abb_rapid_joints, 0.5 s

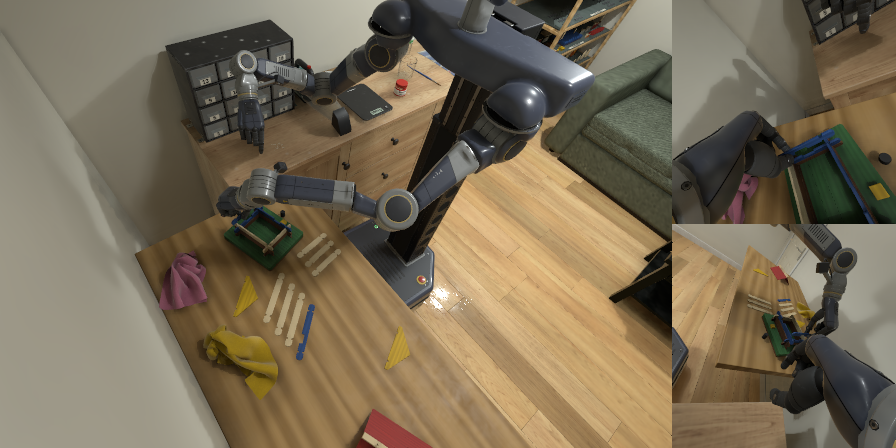R joints 62 46 -46 83 81 -100 -67, 465 -300 132, 5 15 -99, 34 93 16, 21, tips 15 22 124, 15 72 126, 6 43 74, -10 40 66, -21 39 60. L joints -4 71 -64 38 77 -57 -32, 625 -104 99, 0 0 -100, -43 90 0, 0, tips 15 -39 125, 16 -55 126, 6 -43 71, -10 -41 63, -21 -39 57. Torso joints 613. Base. Camera 777 496 904, -37 -44 -82, -83 55 8
T_ROB_R: MoveAbsJ [62.4,45.6,-45.7,82.7,80.5,-100.5,-66.8], vmax, fine, tool0;
T_ROB_R: g_MoveTo 21.0;
T_ROB_R: Set_thumb [15.3,21.7,124.4];
T_ROB_R: Set_index [15.2,72.0,125.9];
T_ROB_R: Set_middle [6.4,43.5,74.1];
T_ROB_R: Set_ring [-10.1,40.2,66.2];
T_ROB_R: Set_little [-21.2,38.7,59.6];
T_ROB_L: MoveAbsJ [-4.5,70.9,-64.1,38.3,76.6,-57.0,-31.6], vmax, fine, tool0;
T_ROB_L: g_MoveTo 0.0;
T_ROB_L: Set_thumb [14.9,-38.9,124.5];
T_ROB_L: Set_index [16.2,-54.5,125.5];
T_ROB_L: Set_middle [6.3,-43.2,71.1];
T_ROB_L: Set_ring [-9.5,-40.8,62.8];
T_ROB_L: Set_little [-21.2,-39.3,56.7];
Set_torso [613.1];
Set_base [0.0,0.0,0.0];

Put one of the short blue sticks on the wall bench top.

T_ROB_R: g_MoveTo 20.8;
T_ROB_R: Set_thumb [15.4,21.8,124.4];
T_ROB_R: Set_index [15.1,72.1,125.9];
T_ROB_R: Set_middle [6.3,43.4,74.1];
T_ROB_R: Set_ring [-10.2,39.7,66.2];
T_ROB_R: Set_little [-20.9,38.7,59.7];
T_ROB_L: MoveAbsJ [16.2,60.3,-64.5,63.4,76.8,-56.7,-34.0], vmax, fine, tool0;
T_ROB_L: Set_thumb [15.1,-42.5,123.5];
T_ROB_L: Set_index [16.6,-51.0,124.4];
T_ROB_L: Set_middle [6.3,-43.2,70.9];
T_ROB_L: Set_ring [-9.6,-40.9,62.7];
T_ROB_L: Set_little [-21.1,-39.2,56.7];
